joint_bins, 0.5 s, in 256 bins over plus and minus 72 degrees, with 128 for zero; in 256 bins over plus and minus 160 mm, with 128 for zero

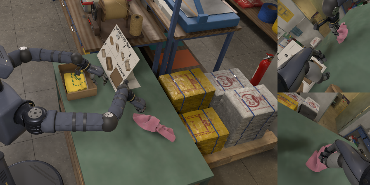R joints 90 58 -104 81 52 -72 89, 623 -480 910, 2 -2 -100, 57 -82 3, 0, tips 15 45 124, 24 50 125, 6 50 125, -10 40 63, -21 40 56. L joints 83 1 -82 68 74 -45 8, 603 -193 993, 11 -18 -98, -49 84 -21, 35, tips 15 -22 124, 24 -72 126, 6 -72 125, -10 -40 66, -22 -39 60. Torso joints 680. Base. Camera -447 -963 2270, 63 30 -72, 52 -85 11

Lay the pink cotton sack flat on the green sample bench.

127 125 129 124 128 124 134 8 128 112 129 128 141 129 128 141 129 128 128 129 127 128 129 128 128 128 128 128 128 128 94 128 128 128 128 128 128 128 128 128 128 128 128 128 128 128 128 128 128 128
